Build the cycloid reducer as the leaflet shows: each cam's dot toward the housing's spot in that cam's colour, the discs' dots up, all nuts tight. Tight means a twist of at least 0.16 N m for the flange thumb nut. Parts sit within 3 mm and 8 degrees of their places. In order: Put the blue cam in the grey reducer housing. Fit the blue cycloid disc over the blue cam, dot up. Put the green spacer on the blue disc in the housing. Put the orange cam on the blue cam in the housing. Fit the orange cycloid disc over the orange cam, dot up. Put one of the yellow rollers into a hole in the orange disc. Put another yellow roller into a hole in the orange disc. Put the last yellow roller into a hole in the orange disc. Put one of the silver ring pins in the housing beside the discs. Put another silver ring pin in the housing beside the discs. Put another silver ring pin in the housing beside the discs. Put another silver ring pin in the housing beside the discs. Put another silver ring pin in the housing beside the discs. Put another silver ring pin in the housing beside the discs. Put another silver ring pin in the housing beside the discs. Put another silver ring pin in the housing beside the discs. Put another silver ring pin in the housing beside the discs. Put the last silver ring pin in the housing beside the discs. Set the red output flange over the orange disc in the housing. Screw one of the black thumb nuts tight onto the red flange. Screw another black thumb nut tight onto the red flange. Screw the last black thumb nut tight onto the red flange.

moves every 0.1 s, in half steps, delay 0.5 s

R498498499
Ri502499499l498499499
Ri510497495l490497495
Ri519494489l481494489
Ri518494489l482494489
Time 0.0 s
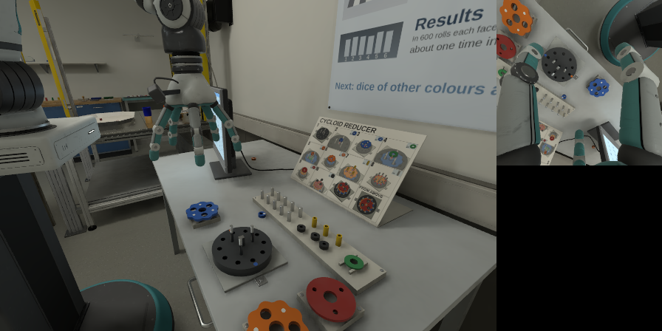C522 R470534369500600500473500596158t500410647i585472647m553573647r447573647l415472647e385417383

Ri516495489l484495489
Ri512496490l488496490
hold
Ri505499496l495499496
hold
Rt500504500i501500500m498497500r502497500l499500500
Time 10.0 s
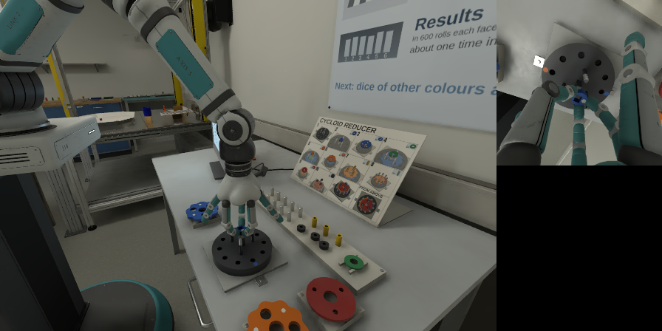C522 R493587365500600500496500400020t500482646i598468641m511515646r489514646l404469642e426448376

R499508502501498498500
R499512502l502501501
R500512500
R500508500
hold
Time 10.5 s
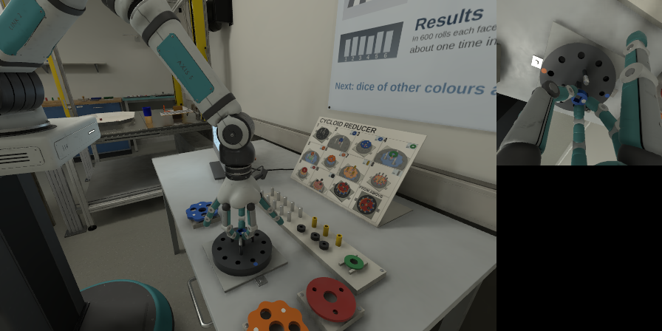C522 R493588365500600500497500400020t500482646i600468640m511515646r489514646l408470644e427448376

hold
R498500499
R498504499
R498508499
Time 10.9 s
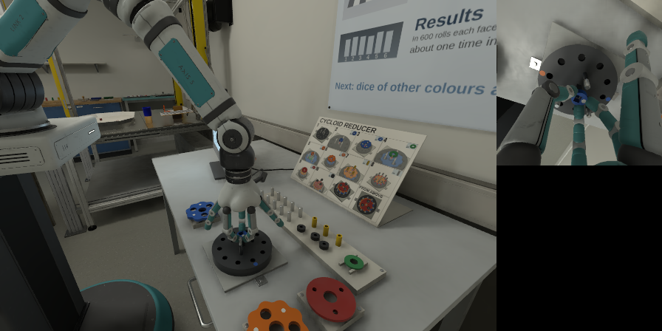C522 R493591365501600500497500400020t500482646i600468640m511515646r489514646l410471645e428450376

R498518499
R498524499t500515491m492489493r509488492
R498520501t500505498m497496498r503496498
R498512501t500499500m500501500r500501500
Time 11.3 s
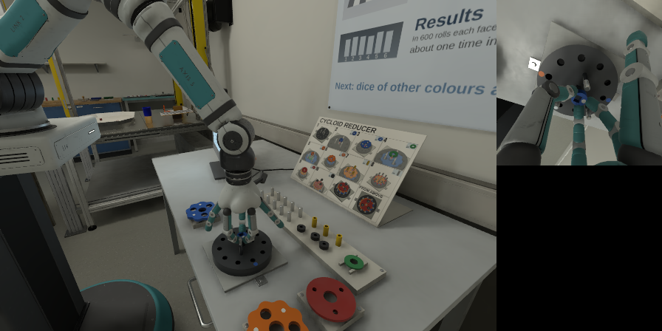C522 R493591365501600500497500400020t500482646i600468640m511515646r489514646l410471645e428450376

hold
Rt500499499m500500499r500500499
Rm500500499r500500499
R498496499
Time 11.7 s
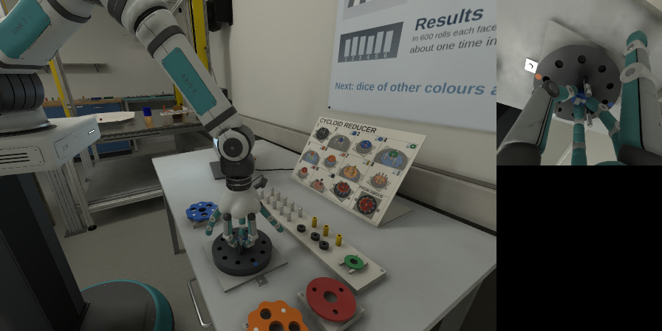C522 R493595365500600500497500400020t500482646i600468640m511515646r489514646l410471645e430453376

R498482499t500496500i501500499m503503500r497504500l498499499
R498464499t500491500i507498495m506507500r494508500l488496493
R498442501t500488500i510497492m507510500r493510500l486495491
R495432505500498500500t500488500i510496491m507510500r493510500l486495491
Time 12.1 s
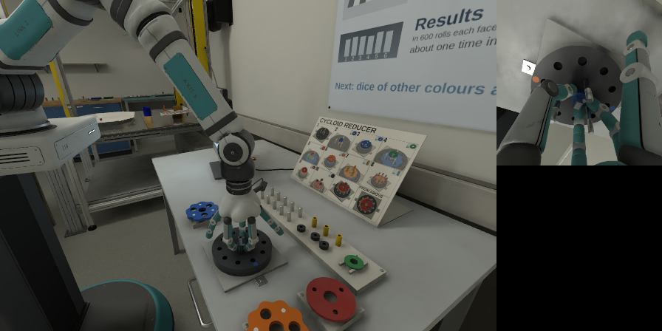C522 R493597365501600500497500400024t500480646i600468640m512516647r488516647l410471645e430454375

R488450513500492500500t500489500i507497494m507510500r493510500l488496491
R482480522499486502500t500489501i505498495m507509501r493510501l490497492
R478496527499482502500t500489501m507510501r493510501
R476498529502482501500t500488500m507510500r493510500
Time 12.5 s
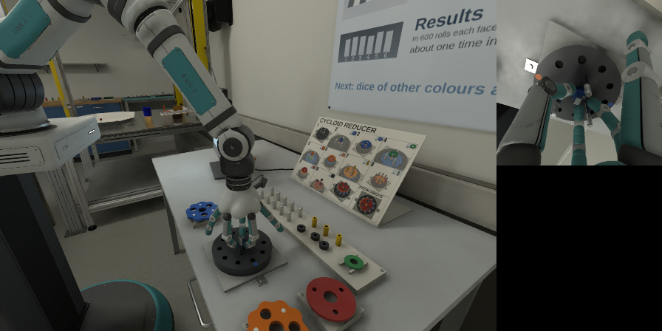C522 R493593365501600500497500400031t500476646i601468639m514519646r486519646l408470644e429451376

R476498529502482501500t500488500m507510500r493510500l498499498
R476498529500482500500t500488500i502499498m507510500r493510500
R473498530500480500500t500489500i502499498m507510500r493510500
R473498530500480500500t500489500m507510500r493510500
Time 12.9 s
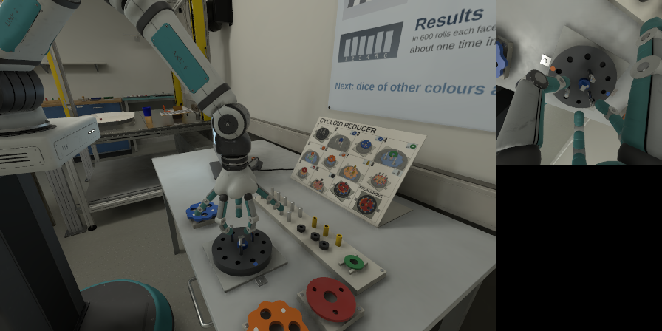C522 R490584368500600500503500400059t500462646i612464630m522530646r478530646l391465633e424444378

R475498531500482500500t500489500i504499496m507510500r493510500
R475498531500482500500t500490500m507509500r494509500
R476500529500482500500i503499498
R476498529500482500500
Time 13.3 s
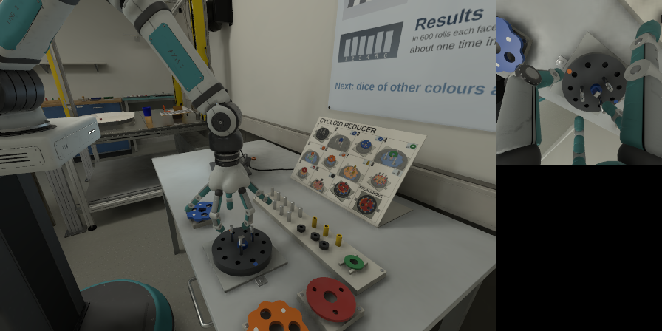C522 R485583375500600500517500402088t500447647i608465633m530541647r470541647l388464630e422441381

R473498530500480500500i504499496
R474498528502480501500
R476498529502482501500
R475498531500482500500
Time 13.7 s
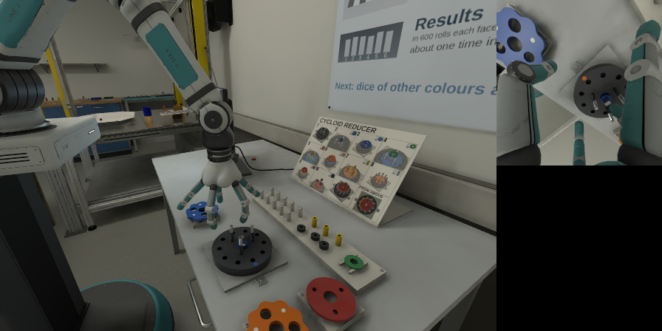C522 R480583382500600500532500405115t500434647i608465633m538553647r462553647l388463629e419438385

R475500531500482500500
R474500528500482500500
R476498529500480500500
R475498531500480500500
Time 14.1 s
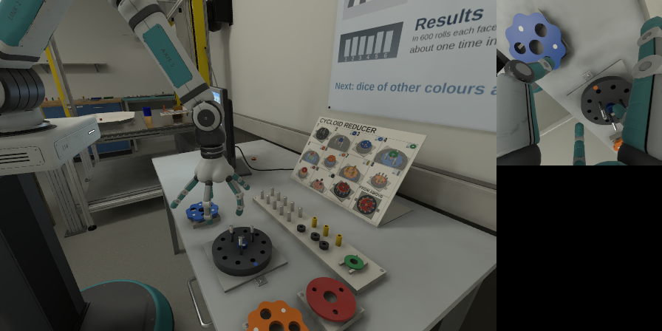C522 R475583388500600500546500411122t500431647i611464630m541556647r460556647l388463629e417436388

R476498529502482501500
R474498528502482501500
R476498529500482500500
R476502529500482500500
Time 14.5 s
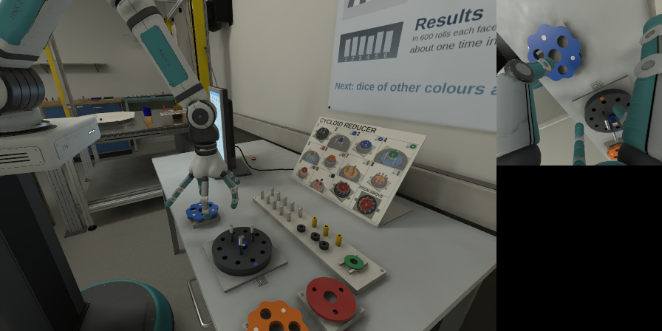C522 R469584395500600500558500418122t500431647i612464629m541556647r460556647l388463629e415434391

R476516527500482500500
R479532523500484500500
R485536517502490501500
R492530508502494501500
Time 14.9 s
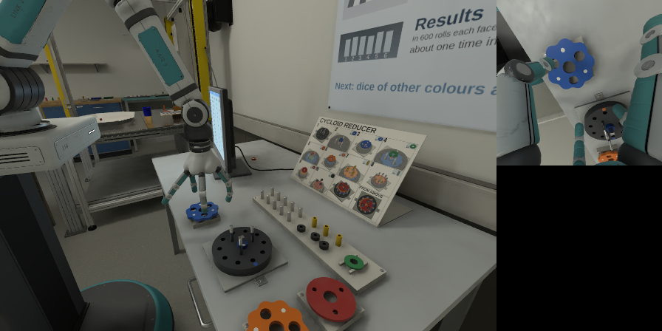C522 R464583402500600500569500428122t500431647i613464629m541556647r460556647l388463629e413433395

R498516501
hold
hold
R499504498
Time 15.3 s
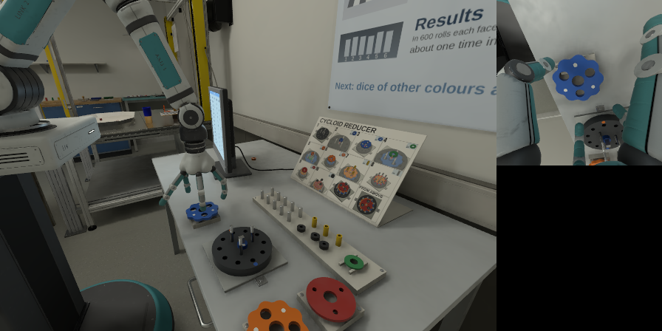C522 R459587408500600500578499438122t500431647i613464629m541556647r460556647l388463629e413434399

R499512496
R501524496
R501534498t500503500m499499500
R498530499t500506500m497497500r502497500
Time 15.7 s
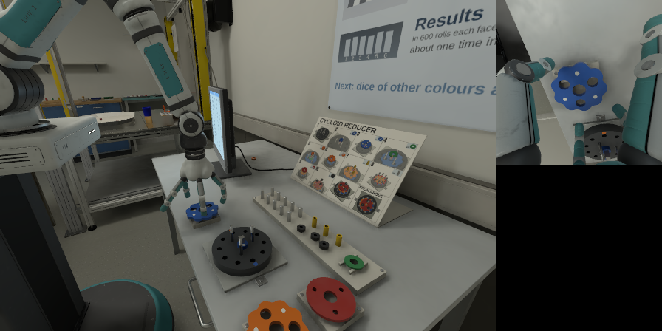C522 R458592409500600500580500440122t500431647i613464629m541556647r460556647l388463629e416436400

R498516499
R499506498t500503500m497496500
Rt500501500m498496500r502497500
Rm498496500r502497500
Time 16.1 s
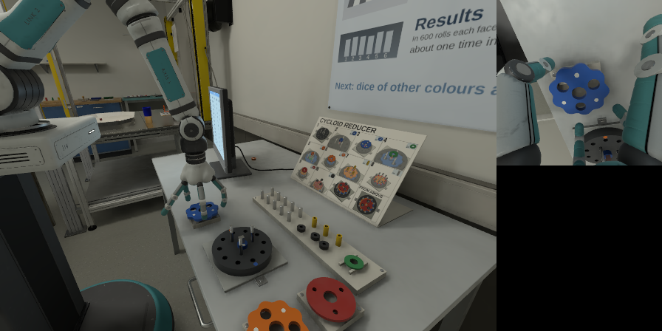C522 R458596409500600500580500440122t500431647i613464629m541556647r460556647l388463629e418439400

Rt500501500m497496500
Rt500502500m497496500r502497500
Rt500503500m497496500r502497500
Rt500503500m497496500r502497500
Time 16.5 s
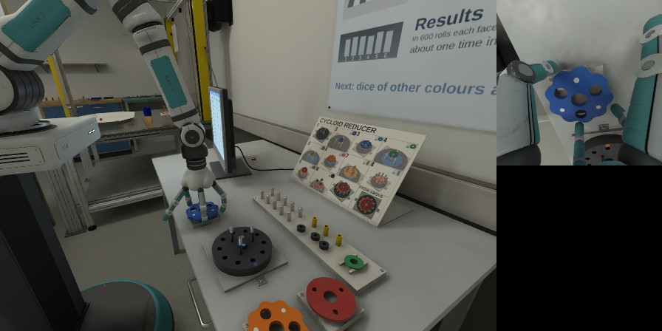C522 R458600409500600500580500440114t500436647i613464629m538553647r461553647l388463629e421442401

Rt500503500m497496500r502497500
Rt500504500m497496500r502496500
Rt500499500m500500499r502496500
Rt500499500r503496500
Rt500505499m497496499
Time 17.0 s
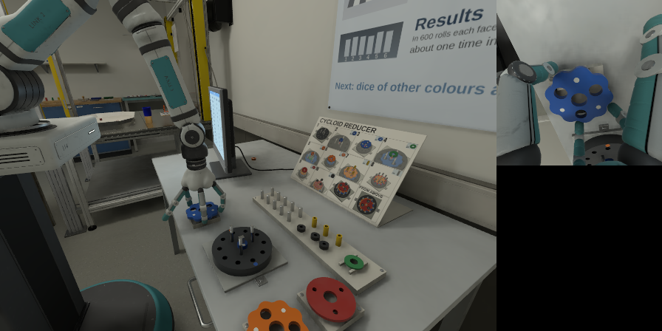C522 R458600409500600500580500440106t500438647i613464629m535548647r464550647l388463629e421442401

R498490499t500516499i496501504m492489499r507492499l505502504
R498476499t500525496i494502505m488483497r511486497l506502505
R504448493500502500500t500525496i494502505m487483497r512483496l506502505
R513418481500506500500t500525495i494502505m486481496r514481495l506502505
R530416456500512500500i494502505l506502505
R552438429500520500500i494502504r514482496l506502504
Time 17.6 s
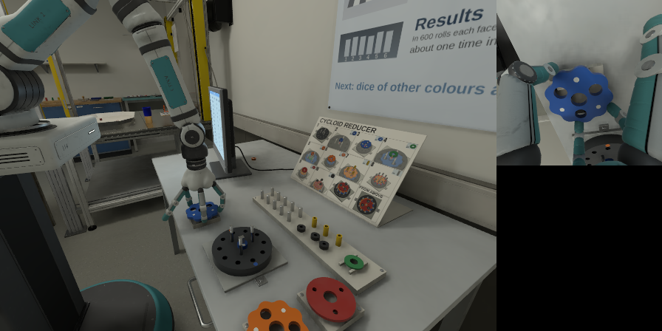C522 R458599409500600500580500440099t500440646i612464629m533545646r466546647l388463629e421442401

R571466407500526500500i494502504r514483496l506502504
R579486397500528500500i494502504m485482496l506502504
R580496395500530500500i493502504l507502504
R580498395498530499500i493502504l507502504
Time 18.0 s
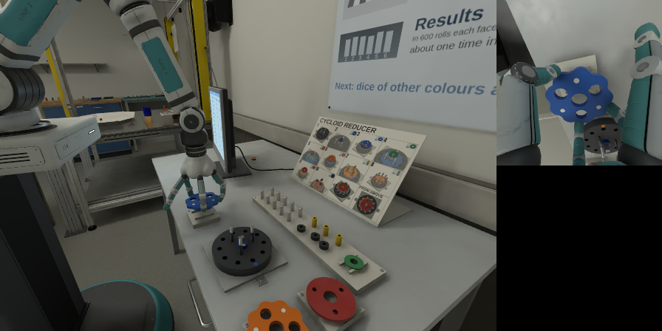C522 R461586406500600500578500437096t500443647i606466635m533544646r467545647l395466635e415435398

R571500405498526499500i494502504m484482495l507502504
R558500424498522499500i494502503l506502503
R538514450498514499500
R516534477499506498500i498501500r515484496
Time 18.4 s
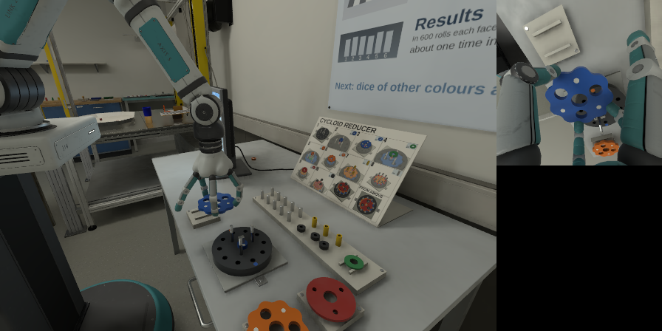C522 R477580386500600501564501423096t500443647i599468640m533544646r467545647l402468640e415434388

R503542495i499500500
R500534500
R498518501500500500500
hold
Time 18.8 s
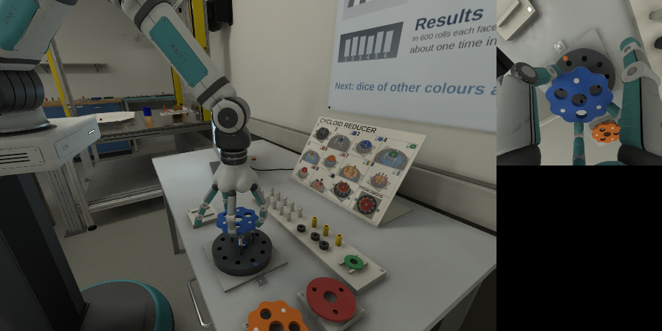C522 R492581367500600500548500412096t500443647i591470645m533544646r466545647l410470645e422442378

R500498500
hold
hold
R500504500499502502500
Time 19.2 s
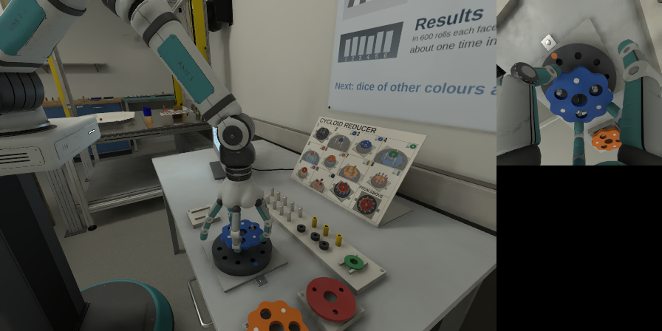C522 R493589365500600500547500412096t500443647i589471645m533544646r467545647l411471645e427448376

R500516500500502506500
R502524501501502511500
R504524499501502511500m483483495r516484496
R500518500502500509500
R496508501
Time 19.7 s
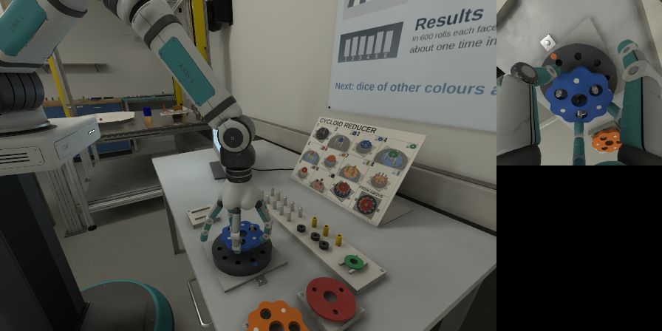C522 R493590365500600500547500412096t500443646i589471645m533544646r467545647l411471645e427449376

R494502500501500498500
R489502501500500494500
R491502502498500491500
R494504500497500487500
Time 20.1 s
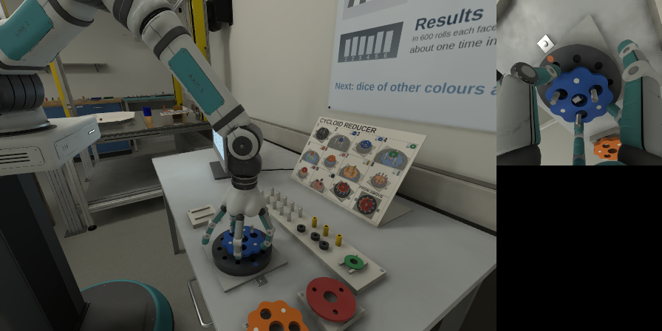C522 R494595365493600501545504411096t500443647i589471645m533544646r467545647l411471645e431455375

R496502499497500489500
hold
hold
R500500500t500517497m487488497r512489497
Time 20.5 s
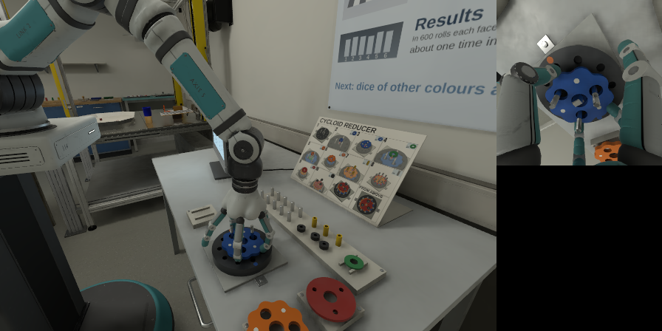C522 R493596366494600501546504411096t500443646i589471645m533544646r467545647l411471645e431455375

R498502499t500505500m496496500r503497500
R498502499t500499500m501500500r500500501
Rr500501500
Rt500499500m500501500
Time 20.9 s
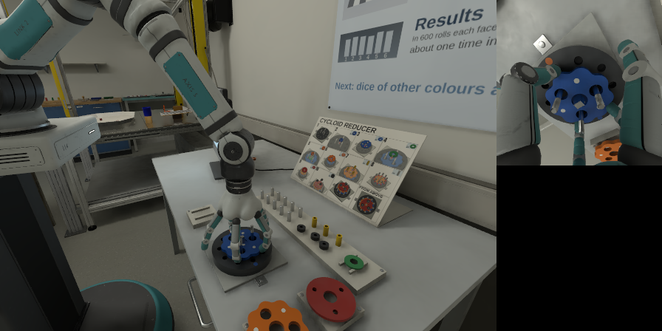C522 R493597366500600500546500411096t500443646i589471645m533544646r467545647l411471645e430453376

R498494499m500501500r500500499
R498478499t500497500m501503500r498502500
R498460499t500493500i509497495m504507500r495506500l491497495
R498434499t500494500i516495491r496506500l487496492
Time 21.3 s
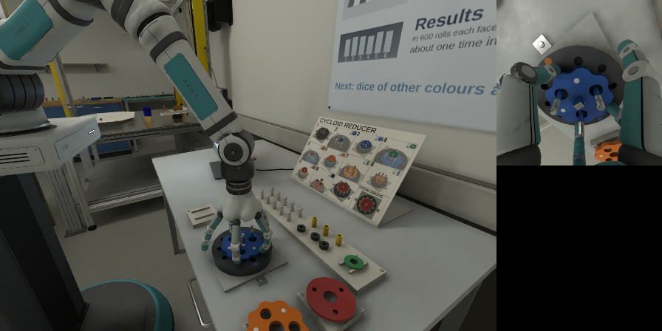C522 R493598366500600500546500411100t500441647i589471645m534545647r466547647l411471645e431454376

R499420496t500493500i523493485m498498500r502498500l477493484
R500440484500492500500t500499500m494493500r505493500
R501474467502482501500t500505500m493491500r507491500l488496491
R502492447502472501500t500508500m493491500r506491500
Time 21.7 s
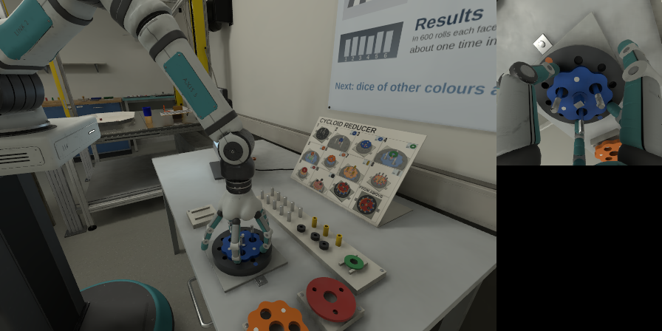C522 R493596365500600500546500411102t500440647i589471645m535546647r466547647l411471645e430453376

R502498432500466500500t500509500m493491500r507491500
R503498428498464499500t500509500m493490500r507490500
R503498426498462499500t500509500m493490500r507490500
R503498426500462500500t500510500m496495500r504494500
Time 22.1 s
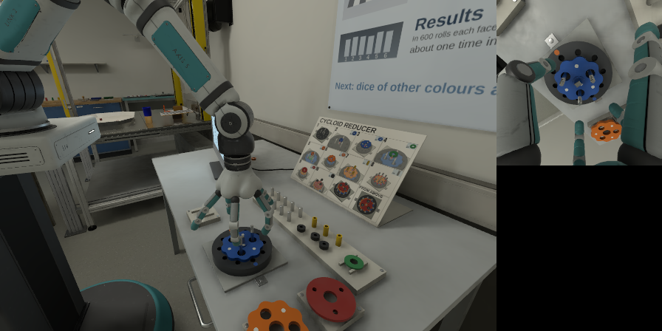C522 R493582364501600499548499412109t500433647i609464632m535548647r465549647l392465633e424444376

R503500426499462502500t500511500m497496500r503495500
R503500426498462499500t500511500m498497500r502497500
R501498428498462499500t500512500
R501496428500462500500t500505498i499500501m496495498r504495498l501500501
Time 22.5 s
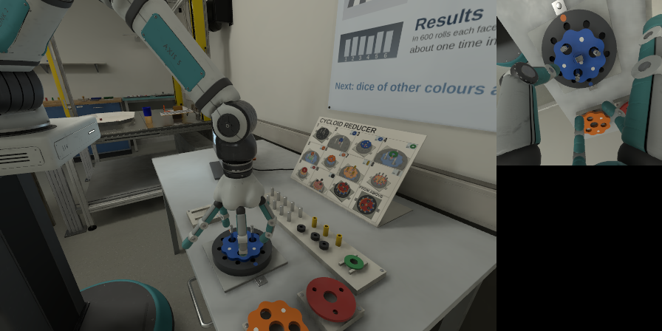C522 R494581350501600500568500426085t500443647i613464629m527538647r472538647l387463629e424446369

R503498426500462500500t500501500i500500499m499499500r501499500l501500500
R503498426498462499500t500502500
R503498428498462499500t500506499i499500501m498497499r502497499l501500500
R503500428498462499500t500501500i502499498m501501500r499501500l498500498
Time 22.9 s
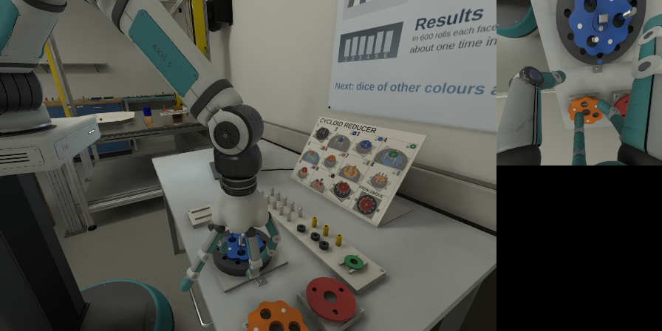C522 R495581334500600500586500450065t500455647i613464629m523531647r477531647l387463629e424450361

R503504428500462500500t500501500i503499497m500499500r500499500
R502526432500464500500t500499501m502502501r499502501l494498494
R502548438498468499500
R501548459498478499500i503499497l496499496
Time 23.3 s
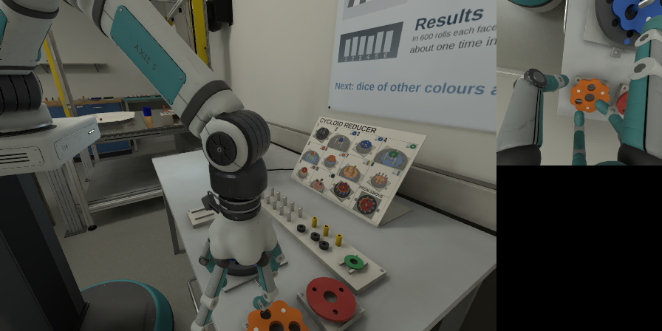C522 R496581317500600500597500477058t500461646i611464631m521529646r479529647l390464631e424455353

R499534479498490499500l496499496
R500516494499496498500
hold
hold
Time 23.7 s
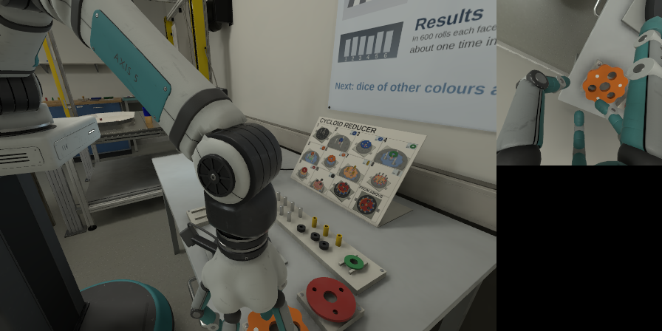C522 R497584301500600501600500506055t500464646i611464631m521528646r479528646l391465633e425464345

hold
hold
hold
R497498503
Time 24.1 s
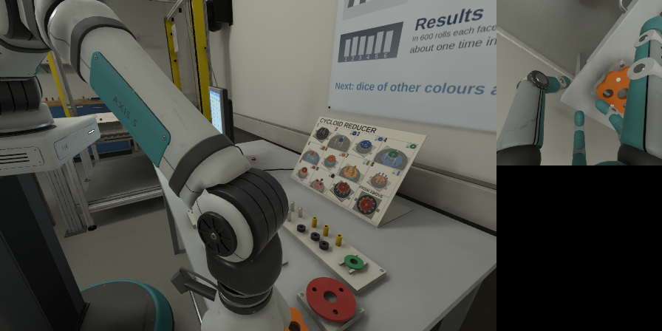C522 R498592295500600500598500517056t500464647i611464630m522529647r479529647l390464632e426472341

hold
R499496502
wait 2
R498498501 B502501500
B507503500
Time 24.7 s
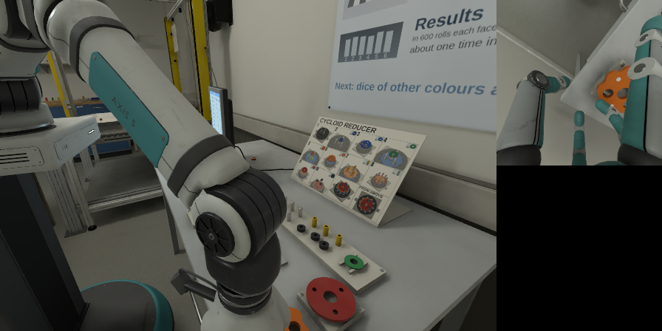C522 R497592295501600500598499517056t500464647i612464630m522529647r479529647l390464632e426472342

B514507500
B522511500
B529514501
B535517501
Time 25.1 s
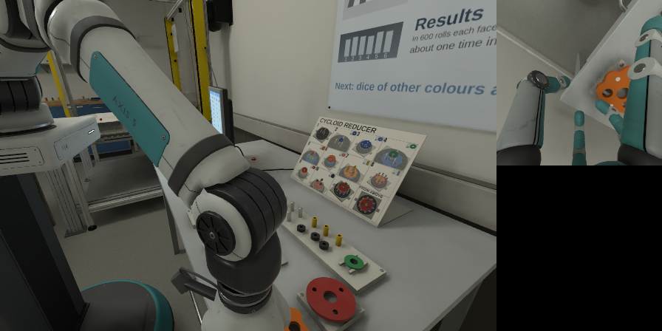C522 R498592295501600500598499517056t500464647i612464630m522529647r479529647l390464632e426472342

B541520500
B545522500
B548523501
B550524501
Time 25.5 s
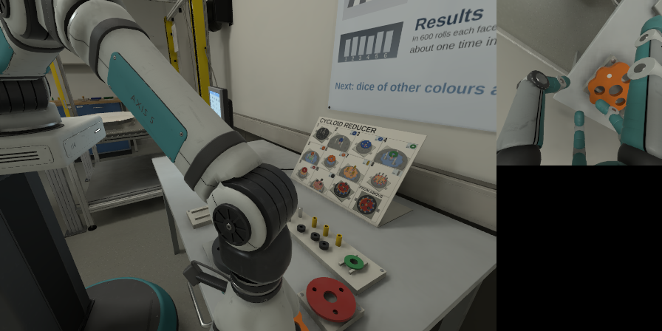C522 R502592299501600500598499517056t500464647i612464630m522529647r479529647l390464632e431472346

B551525501
B551525501
B549524500
B547523500
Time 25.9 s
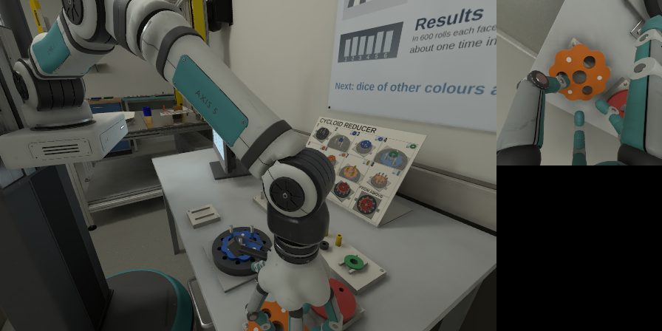C522 R517592313501600500598499517056t500464647i612464630m522529647r479529647l390464632e446472359

B543521501
B538518501
B533516500
R496496499500500500500 B527513500
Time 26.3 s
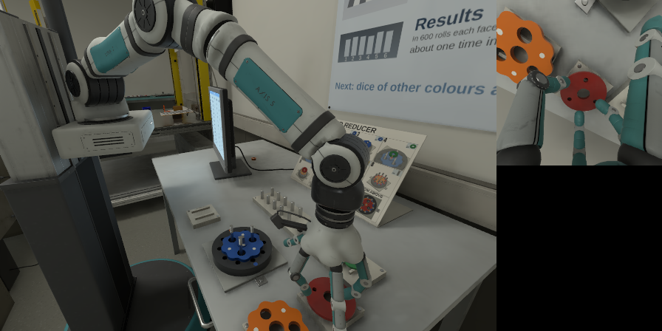C522 R536592330501600500598499518056t500464647i612464630m522529647r479529647l390464632e464472376

B520509500
B512506500
R498498499
R498498501
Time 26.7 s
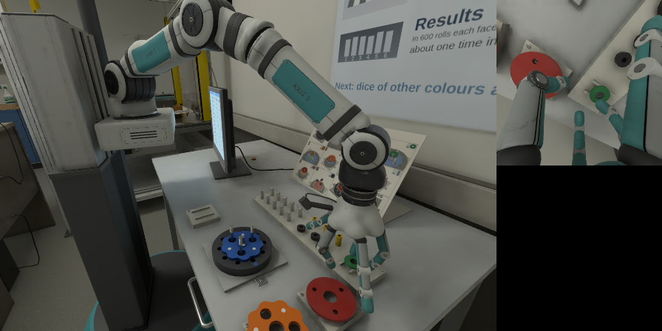C522 R552592345501600500598499518056t500464647i612464630m522529647r479529647l390464632e480472391

hold
hold
hold
hold
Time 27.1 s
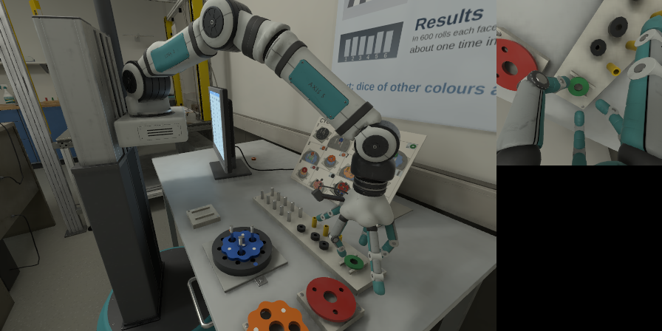C522 R560592352500600500598500518056t500464647i612464630m522529647r479529647l390464632e488472397

hold
R490504506
R485512510
R487524509
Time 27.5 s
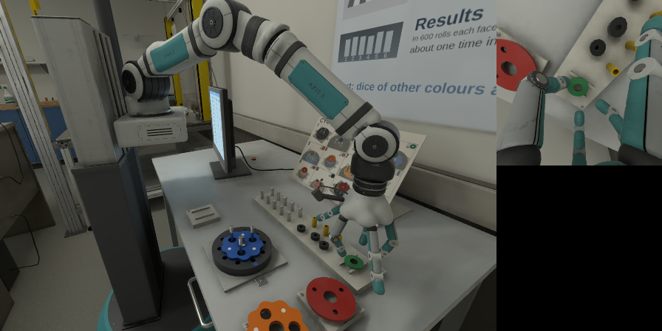C522 R559592351500600500598500518056t500464647i612464630m522529647r479529647l390464632e488472397

R495532505t500502500i501500499m499499500r501498500l497499497
R498528501t500505500m497496500r503495500
R498516499t500505500
Rt500505500m497496500r503496500
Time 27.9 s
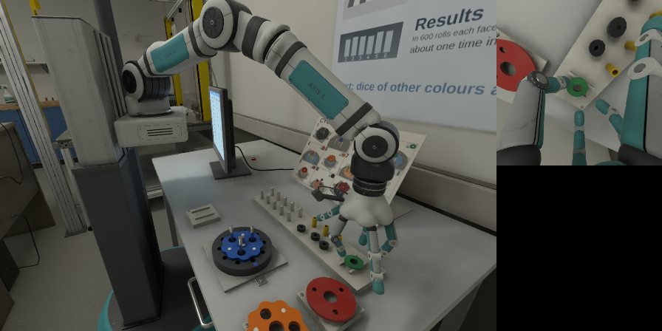C522 R559593352500600500598500518056t500464647i612464630m522529647r479529647l390464632e488472398

R495506503t500505500m497496500r502496500
Rt500501500m499500500r502496500
Rr502496500
Rt500500499r502496500
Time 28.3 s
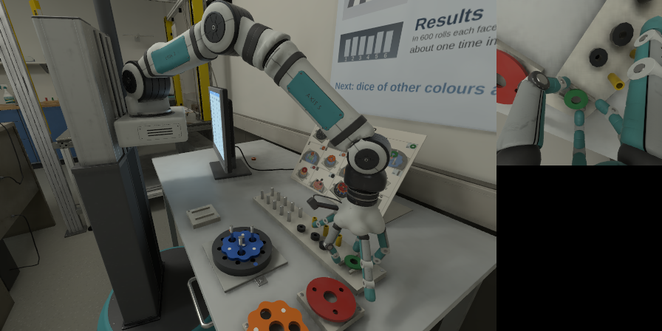C522 R558599353500600500598500518053t500466647i611464631m521528647r480527647l390464632e489475397

hold
Rr502497501
Rr502497501
Rr502497501
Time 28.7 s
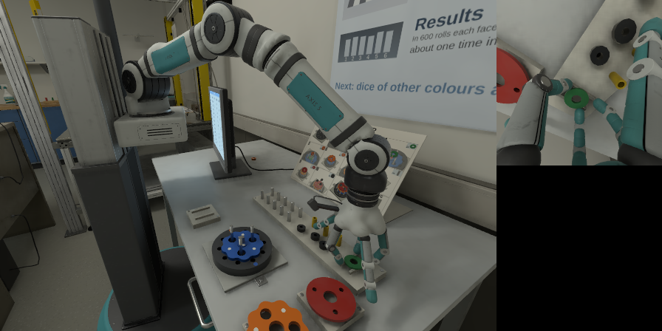C522 R558599353501600500598499518046t500469647i611464631m519526647r483524646l390464632e489475397

R493506504r503496501
Rt500501500r503496500
Rr503496500
R493496504t500502499m499498499r501499499
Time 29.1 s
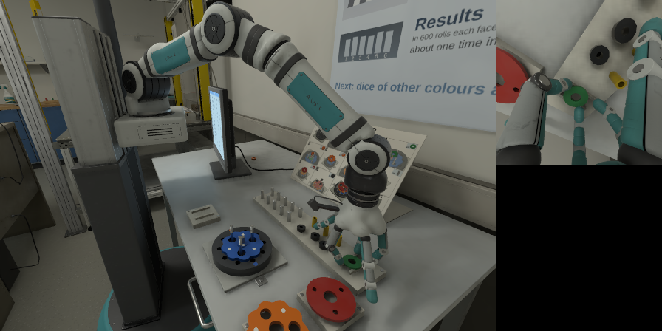C522 R558599353501600499598499518044t500468647i611464631m519526647r485520646l390464632e489475397

R493482504t500507498i501500499m497495498r502497498l499500499
R484446504i499500501m497494498l501500500
R472410505500498500500t500505498i498501502m497495498r502497498l502500501
R441402513500496500500t500497501i501500499m501502501r498502501l498499498
R405416522500494500500t500500502i504499496m500500502r500500502l494498494
